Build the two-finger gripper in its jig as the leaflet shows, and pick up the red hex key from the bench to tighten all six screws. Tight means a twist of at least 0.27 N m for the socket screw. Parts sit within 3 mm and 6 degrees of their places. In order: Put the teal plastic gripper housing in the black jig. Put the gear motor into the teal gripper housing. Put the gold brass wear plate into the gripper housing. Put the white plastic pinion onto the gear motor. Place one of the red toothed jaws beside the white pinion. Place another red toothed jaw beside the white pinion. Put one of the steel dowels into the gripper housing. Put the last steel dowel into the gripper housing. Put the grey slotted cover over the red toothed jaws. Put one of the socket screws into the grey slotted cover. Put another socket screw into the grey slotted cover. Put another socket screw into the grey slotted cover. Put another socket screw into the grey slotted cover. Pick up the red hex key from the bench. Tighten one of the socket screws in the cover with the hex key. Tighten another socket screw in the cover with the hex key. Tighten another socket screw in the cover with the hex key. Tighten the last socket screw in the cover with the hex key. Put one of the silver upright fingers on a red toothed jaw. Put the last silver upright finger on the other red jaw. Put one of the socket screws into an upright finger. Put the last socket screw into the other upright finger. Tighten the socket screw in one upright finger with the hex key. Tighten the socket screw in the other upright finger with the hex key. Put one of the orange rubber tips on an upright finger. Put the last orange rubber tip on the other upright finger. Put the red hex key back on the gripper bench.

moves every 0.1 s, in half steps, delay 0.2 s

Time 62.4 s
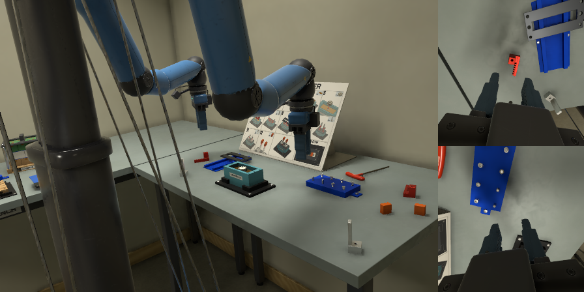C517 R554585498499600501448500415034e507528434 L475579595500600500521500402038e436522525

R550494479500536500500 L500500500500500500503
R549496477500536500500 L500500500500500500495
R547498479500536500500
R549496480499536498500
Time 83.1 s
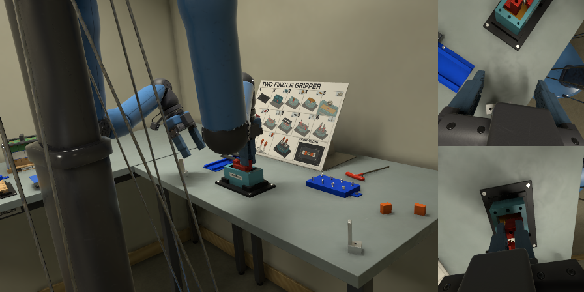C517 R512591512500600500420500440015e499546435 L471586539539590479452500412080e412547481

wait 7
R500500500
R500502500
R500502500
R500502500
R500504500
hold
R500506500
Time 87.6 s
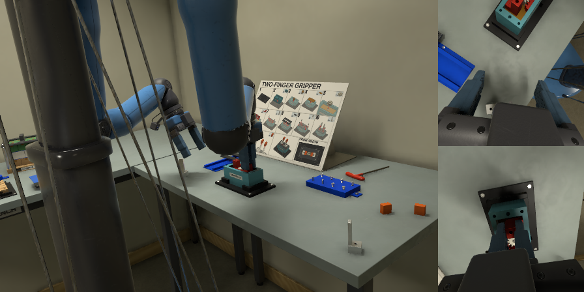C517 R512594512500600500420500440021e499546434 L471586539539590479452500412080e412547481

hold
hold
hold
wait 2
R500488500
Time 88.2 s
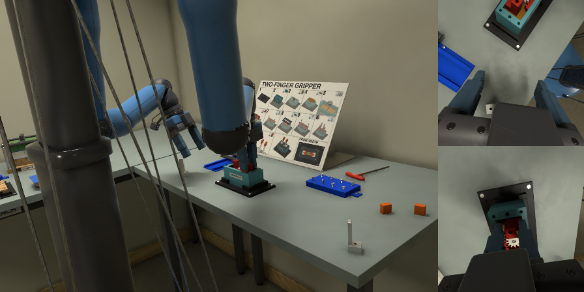C517 R512595512500600499420500440024e499546434 L471586539539590479452500412080e412547481

R503476500500500500505
R516474497
R532478494
R549484493
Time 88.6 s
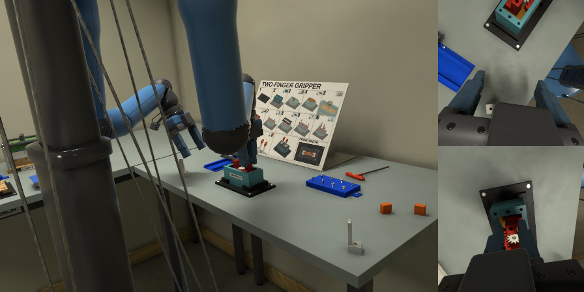C517 R514591512500600500420500440024e499546435 L471586539539590479452500412080e412547481

R560490491
R569498489502500499497
R575504487
R577504486
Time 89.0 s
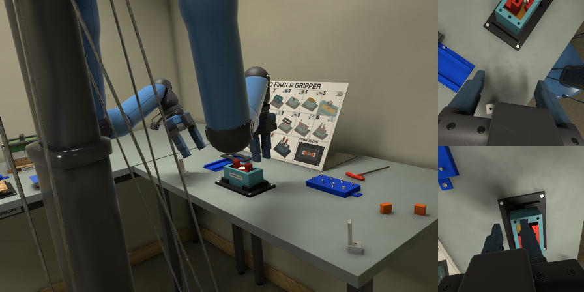C517 R524588510500600500420500440029e501546436 L471586539539590479452500412080e412547481

R577504486500500500507
R574506485
R569508486
R561510488
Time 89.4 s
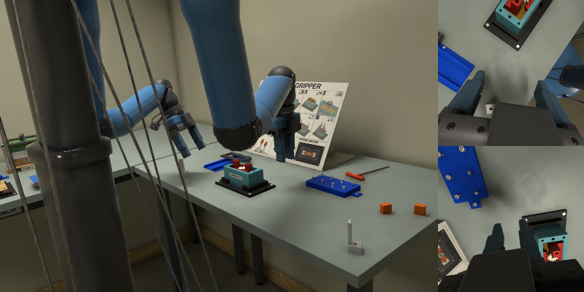C517 R541589507499600500420500440026e505545437 L471586539539590479452500412080e412547481

R552512491500500497497
R540514492
R529516494500500500496
R522514495
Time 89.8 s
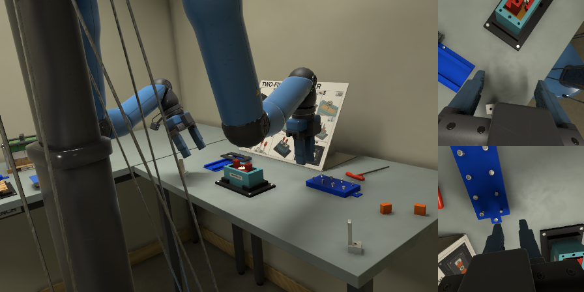C517 R555593504500600500420500440023e510544439 L471586539539590479452500412080e412547481

R517512496
R512510498
R507506499
hold
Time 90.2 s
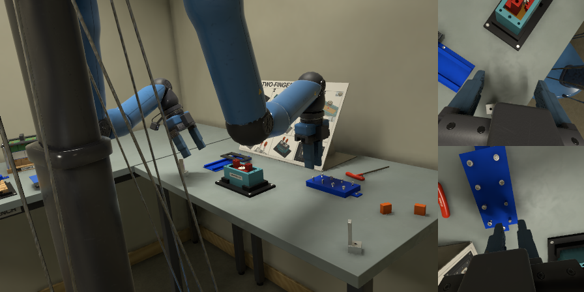C517 R559595504500600500420500440022e511544440 L471586539539590479452500412080e412547481

hold
hold
R499504498500500500503
R499508498
R500514500
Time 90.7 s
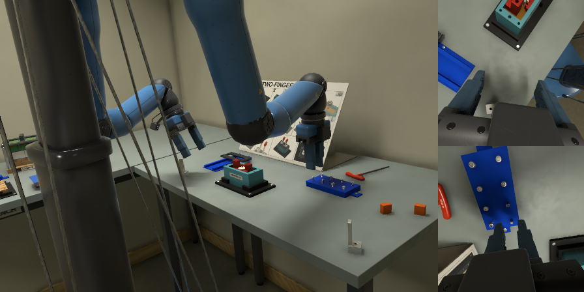C517 R560596503500600500420500440022e512544440 L471586539539590479452500412080e412547481

R500518500500500500496
R500520500
R502520499500500500492
R500518500
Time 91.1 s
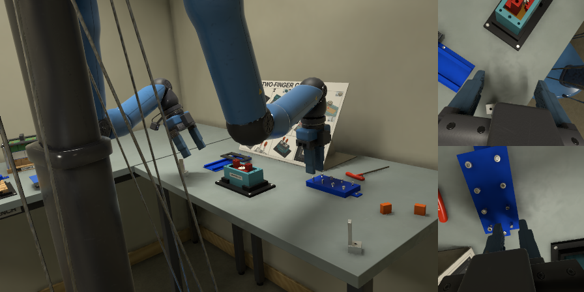C517 R560600503500600500420500440019e512544440 L471586539539590479452500412080e412547481

R500516500
R500512500
R500510500
R500506500
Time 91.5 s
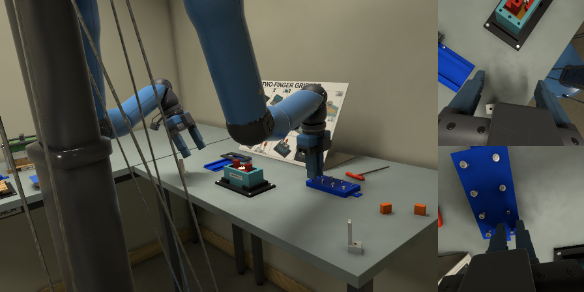C517 R560604503500600500420500440017e512544440 L471586539539590479452500412080e412547481

R500502500
hold
hold
R500502500500500500493
hold
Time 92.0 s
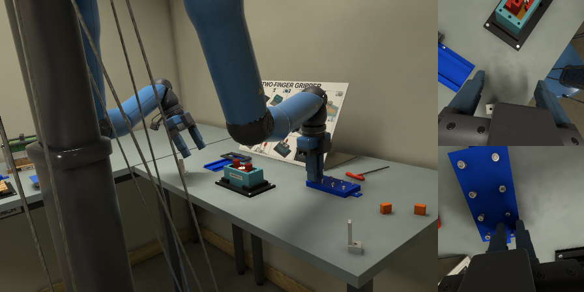C517 R560605503500600500420500440017e512544440 L471586539539590479452500412080e412547481

hold
R500500500
hold
hold
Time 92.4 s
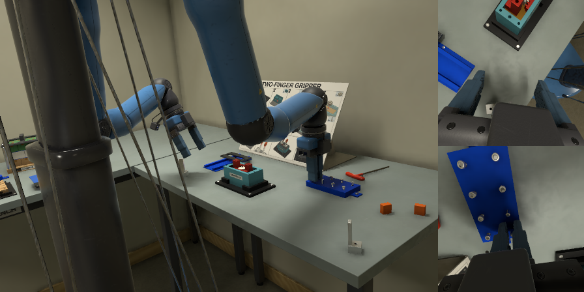C517 R560605503500600500420500440010e512544440 L471586539539590479452500412080e412547481

hold
hold
R500500500500500500490
hold
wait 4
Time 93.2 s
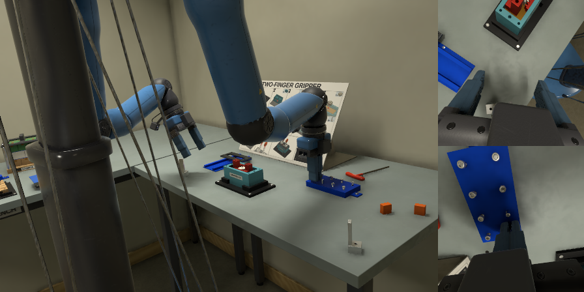C517 R560605503500600500420500440004e512544440 L471586539539590479452500412080e412547481

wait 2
R499496498
R499492498
R500490500
R500486500
R496476501
R490468501
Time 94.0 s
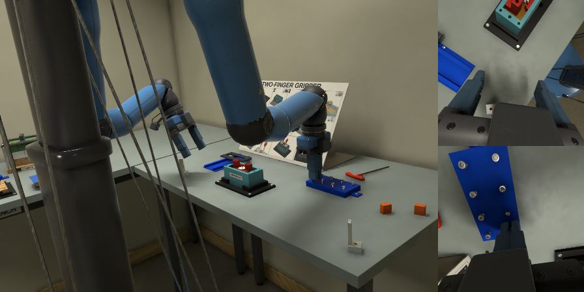C517 R560604503500600500420500440004e512544440 L471586539539590479452500412080e412547481

R477454501
R463446502
R446458504
R430476504
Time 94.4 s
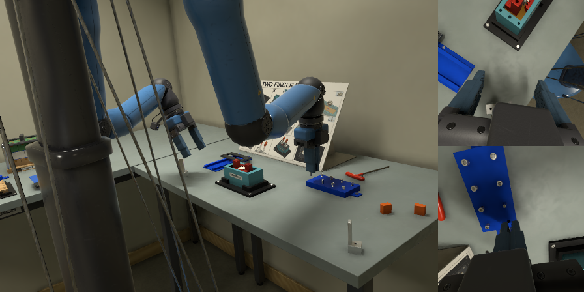C517 R557597503500600500420500440004e510544439 L471586539539590479452500412080e412547481

R420488504
R416492502
R414492504
R417494504
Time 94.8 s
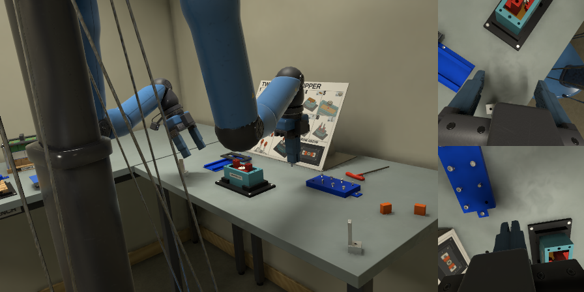C517 R540590505500600500420500440004e503546434 L471586539539590479452500412080e412547481

R427496503
R440498503
R460502502
R476506499
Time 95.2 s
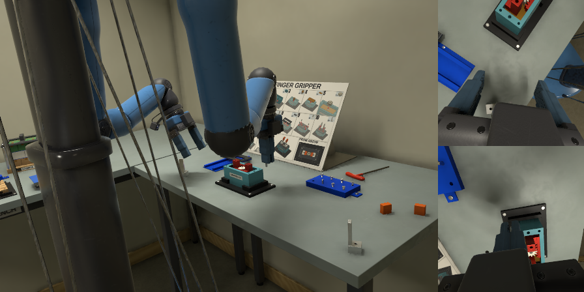C517 R525589505500600500420500440004e500547431 L471586539539590479452500412080e412547481

R484508500
R488506502
R493504501
hold
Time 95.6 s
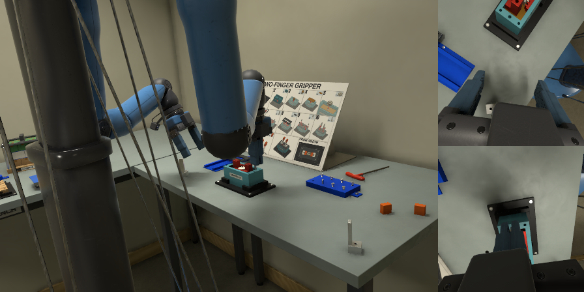C517 R518590505500600500420500440004e499547429 L471586539539590479452500412080e412547481

hold
R500500500
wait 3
R500500500
R501502502
hold
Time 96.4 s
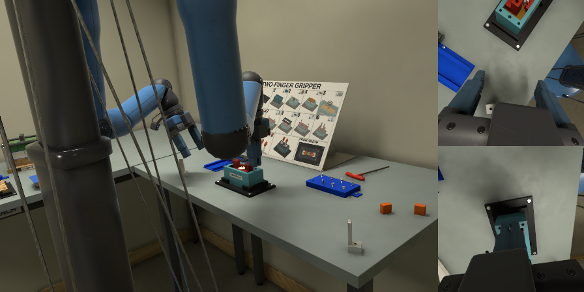C517 R517591505500600500420500440004e499547429 L471586539539590479452500412080e412547481

R498502501
hold
R500500500
hold
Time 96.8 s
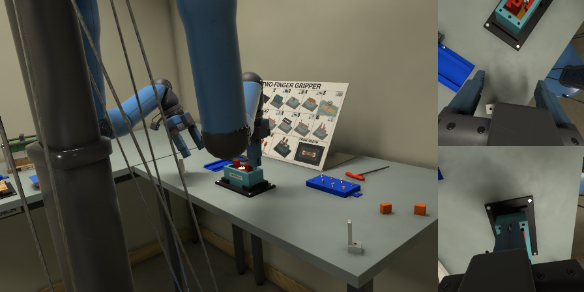C517 R517591506500600500420500440004e499547429 L471586539539590479452500412080e412547481

R500500500
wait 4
R502500499
hold
R501500502
R501502502
R500502500
R500504500
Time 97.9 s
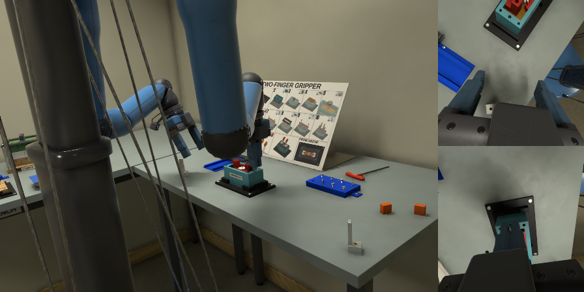C517 R517591506500600500420500440004e499547429 L471586539539590479452500412080e412547481

R500504500
R500504500
R500506500
R500504500
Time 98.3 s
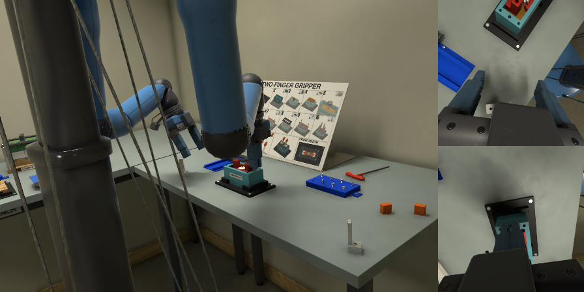C517 R517592506500600500420500440004e499547430 L471586539539590479452500412080e412547481

R500502500
R500502500
hold
hold
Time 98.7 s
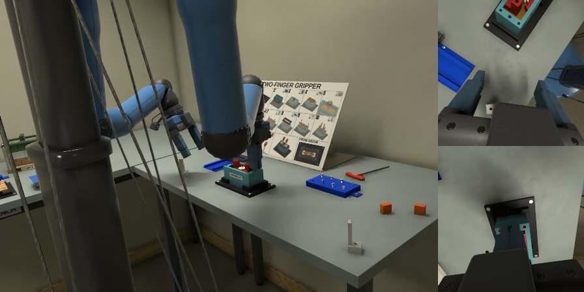C517 R517593506500600500420500440004e499547429 L471586539539590479452500412080e412547481

hold
R500502500
R500504500
R500504500
R500504500
hold
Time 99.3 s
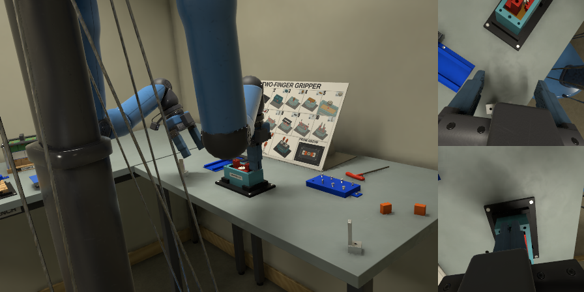C517 R517594506500600500420500440004e499547429 L471586539539590479452500412080e412547481

R500504500
hold
R502506499
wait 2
R499508498
R499510498
R499514498
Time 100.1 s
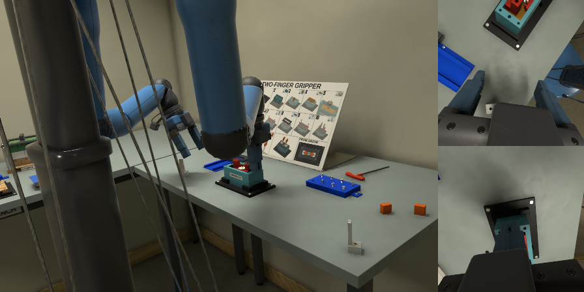C517 R517594506500600501420500440004e499547429 L471586539539590479452500412080e412547481

R500516500
R500518500
R500520500
R502524499
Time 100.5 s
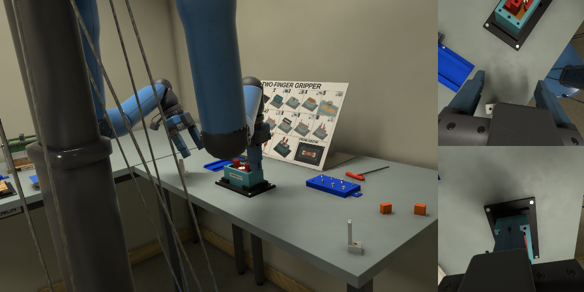C517 R517594506500600501420500440004e499547429 L471586539539590479452500412080e412547481

R500526497
hold
hold
hold
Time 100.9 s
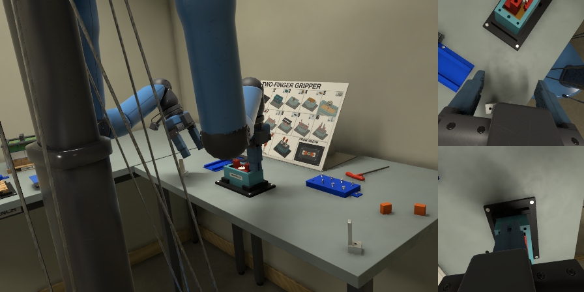C517 R517595506500600502420501440005e499547429 L471586539539590479452500412080e412547481

R500518497
R500514497
R500510497
R500508497
R502504499
R502502499
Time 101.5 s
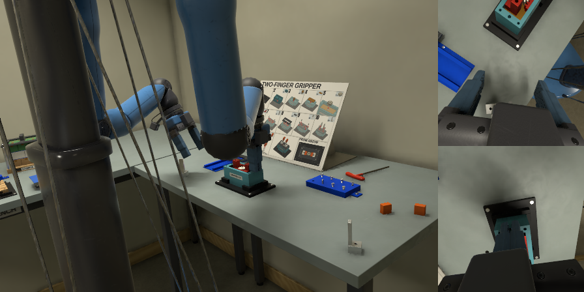C517 R517595506500600501420500440004e499547429 L471586539539590479452500412080e412547481

R502498499
R502496499
R500492500
R500492500
hold
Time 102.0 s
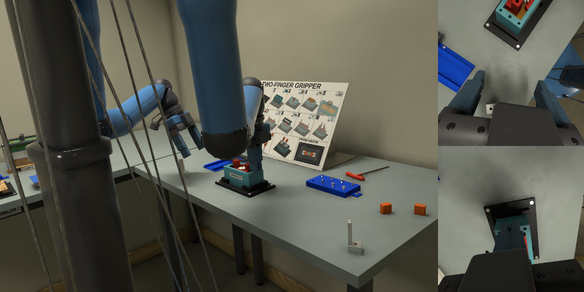C517 R517594506499600500420500440004e499547429 L471586539539590479452500412080e412547482

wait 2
R500498500
R500494500
R500494500
R500494500
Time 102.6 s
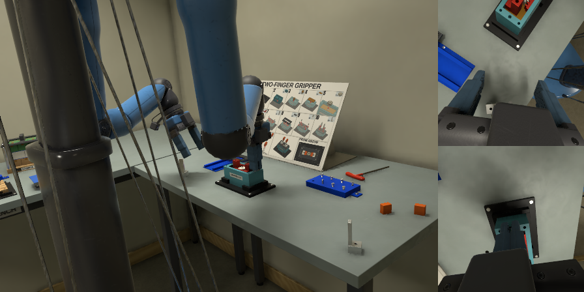C517 R517593506500600500420500440004e499547429 L471586539539590479452500412080e412547481

R500494500
R500496500
hold
hold
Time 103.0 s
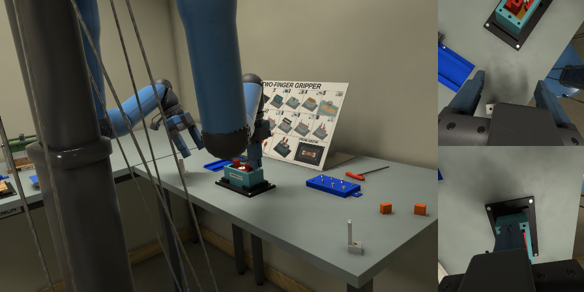C517 R517592506500600500420500440004e499547430 L471586539539590479452500412080e412547481

R499502498
R499506498
R500508500
R500508500
R500508500
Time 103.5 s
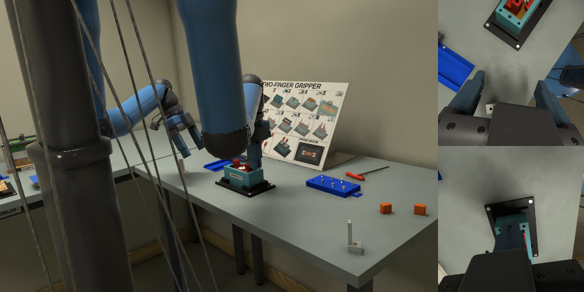C517 R517593506500600500420500440004e499547429 L471586539539590479452500412080e412547481

R500506500
R500506500
R499506498
R499504498
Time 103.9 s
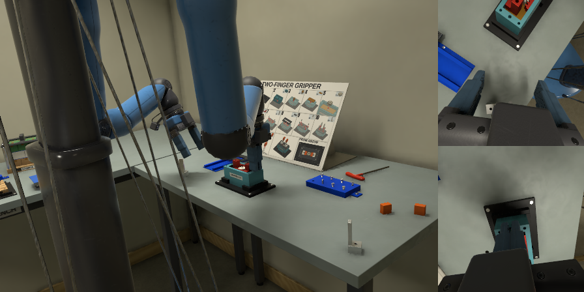C517 R517594506500600500420500440004e499547429 L471586539539590479452500412080e412547481

R500504500
R500506500
R500508500
hold
R500510500
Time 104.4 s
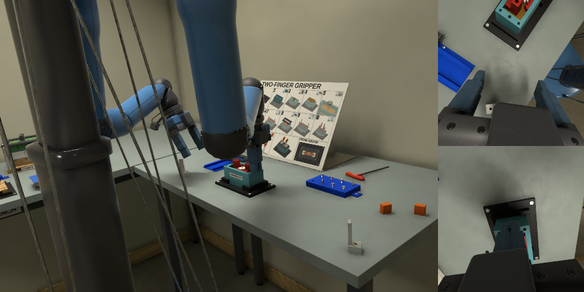C517 R517595506500600501420500440004e499547429 L471586539539590479452500412080e412547481

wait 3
R500508500
R500506500
R500504500
R500502500
R500500500
R500498500 L500500500
hold
R499496498
hold
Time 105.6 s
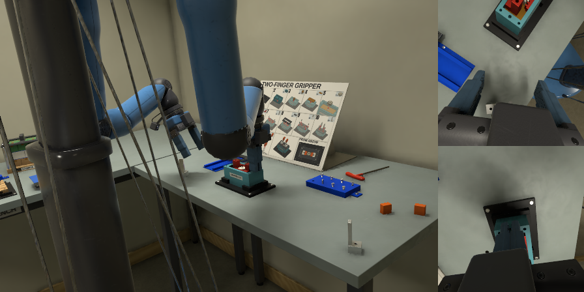C517 R517595506500600500420500440004e499547429 L471586539539590479452500412080e412547481

hold
R500500500
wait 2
R500500500
R500502500
hold
R500502500
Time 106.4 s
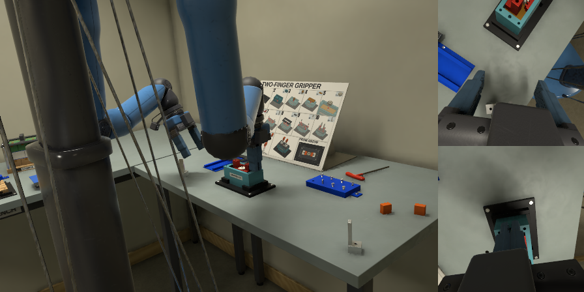C517 R517595506500600500420500440004e499547429 L471586539539590479452500412080e412547481

hold
hold
R500500500500500500514
R500500500500500500508
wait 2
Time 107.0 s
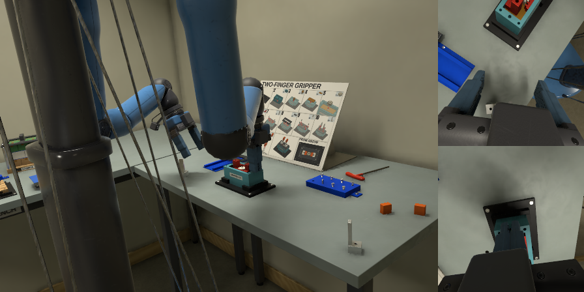C517 R517595506500600500420500440004e499547429 L471586539539590479452500412080e412547481

hold
hold
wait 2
R500496500
R500490500500500500505
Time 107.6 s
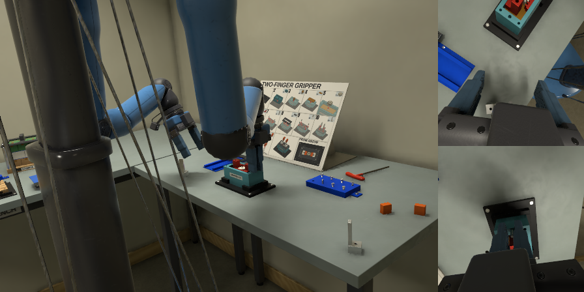C517 R517595506500600500420500440012e499547429 L471586539539590479452500412080e412547481

R500484500
R500480500500498500504
R504480499500492500500
R507484499500486500500
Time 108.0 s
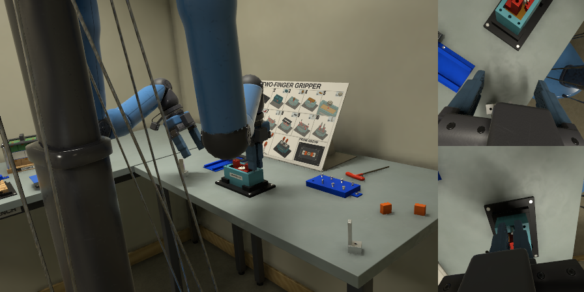C517 R517592506500600500420500440015e499547429 L471586539539590479452500412080e412547481

R513492500500474500500
R517498499500466500500
R519502497500462500500
R517502496500462500500
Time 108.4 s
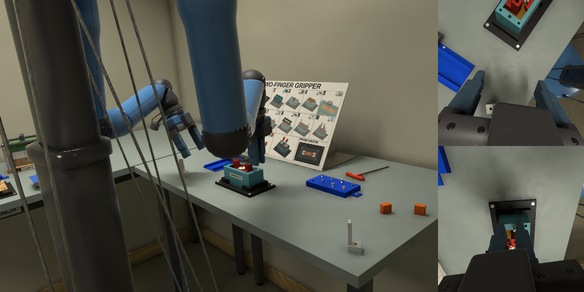C517 R520590506499600500433500426016e499547430 L471586539539590479452500412080e412547481

R517502496500462500500
R517502496500462500500
R519502497500462500500
R519502497499462498500
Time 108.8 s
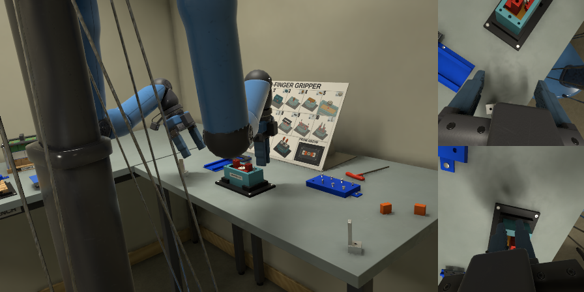C517 R524590505499600500458500409016e500547430 L471586539539590479452500412080e412547481

R519502497499464498500
R519502497500464500500
R519502497500462500500
R519502497500462500500
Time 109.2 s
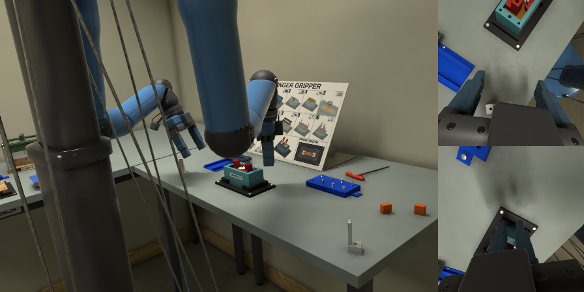C517 R528591505500600500482500402016e500547431 L471586539539590479452500412080e412547481

R519500497500462500500
R517500499502462499500
R517502499502462499500
R519502497500462500500
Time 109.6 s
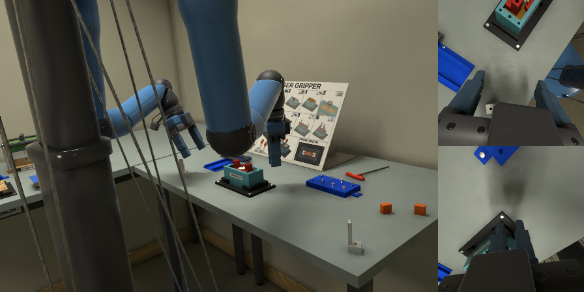C517 R532591504499600500511500401016e501547431 L471586539539590479452500412080e412547481

R519502497500464500500
R517502496500464500500
R517502496500462500500
R519502497500462500500
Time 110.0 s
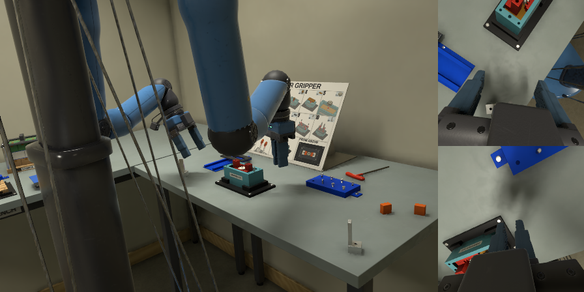C517 R536592504500600500539500408016e502546432 L471586539539590479452500412080e412547481

R519502497499462498500
R519502497499462498500
R519502497500462500500
R519502497500462500500
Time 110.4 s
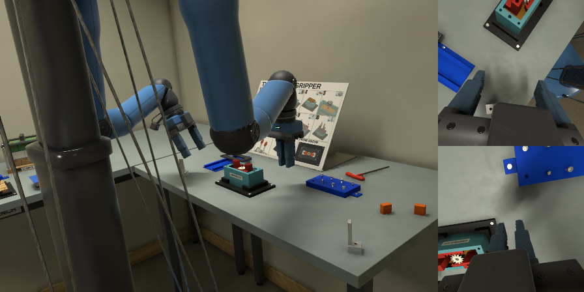C517 R540592503500600500567500426016e504546433 L471586539539590479452500412080e412547481

R519500497500464500500
R517500499500464500500
R517502499500462500500
R519502497500462500500
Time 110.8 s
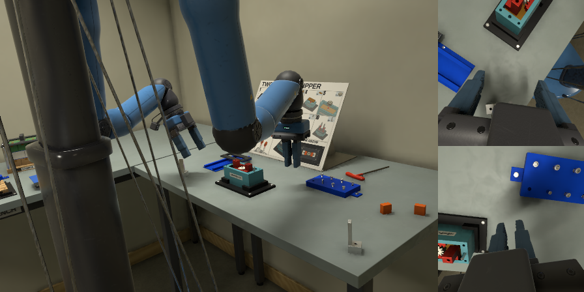C517 R544593502500600500584500445016e505546434 L471586539539590479452500412080e412547481

R517502496500462500500
R517502496500462500504
R519502497500462500500
R519502497502462499500
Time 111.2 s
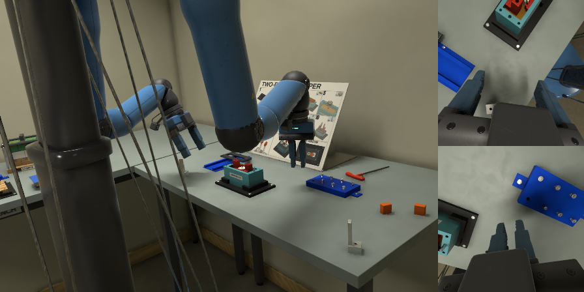C517 R548593502499600500596500472016e506546435 L471586539539590479452500412080e412547481

R519502497502464499500
R519500497499464498497
R519500497499462498500
R517502496500462500500
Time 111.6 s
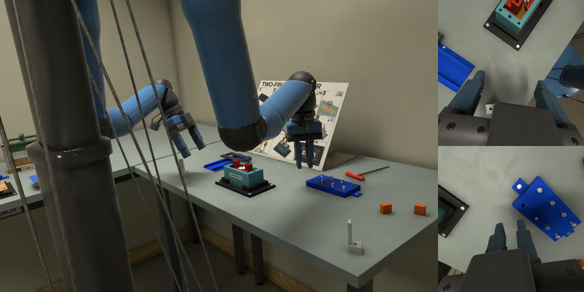C517 R552594501500600500600500501020e507545435 L471586539539590479452500412080e412547481

R517502496500462500507
R519502497500462500500
R519502497500462500500
R519502497500464500500
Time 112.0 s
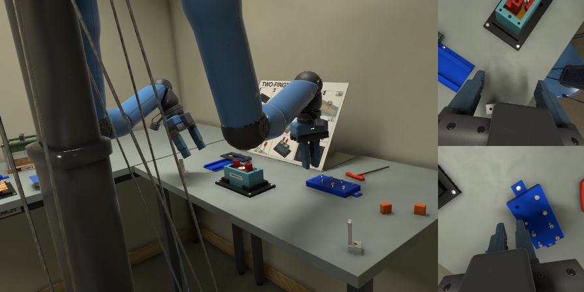C517 R557594500500600500594500534017e509545437 L471586539539590479452500412080e412547481

R517506499500466500500
R514512498500468500500
R513524497500480500500
R510536497
